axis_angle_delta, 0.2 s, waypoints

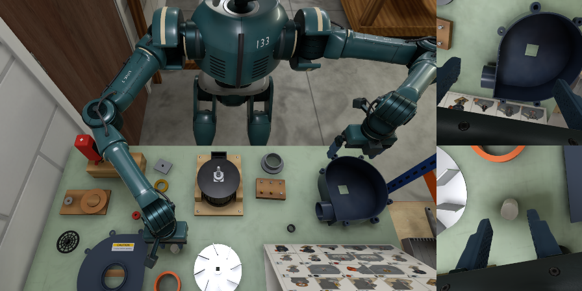R 606 -195 846, 17 0 -99, 1 -100 0, 42. L 371 329 992, 0 0 -100, 0 100 0, 110. Base. Camera 715 -49 1635, -50 -1 -87, -2 100 -1

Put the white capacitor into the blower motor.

right position: 0.0 -0.1 -0.1; rotation: -0.02 -0.92 -0.39 0.1
left position: 0.0 0.0 0.0
base: 0.0 0.0 0.0
